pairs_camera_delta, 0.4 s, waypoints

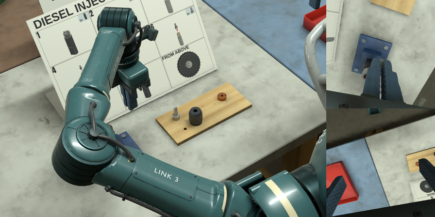R 339 -225 1040, 7 70 71, -88 38 -28, 110. L -70 -15 1171, 7 69 72, 59 55 -59, 4. Base. Camera 978, -7 -70 -71

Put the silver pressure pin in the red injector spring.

R: position x=+0 y=+0 z=+0 | L: position x=-50 y=+13 z=-15 rotation rx=+0.3 ry=+2.7 rz=+3.3 grip=+1 | base forward=+0 left=+0 turn_left=+0.0
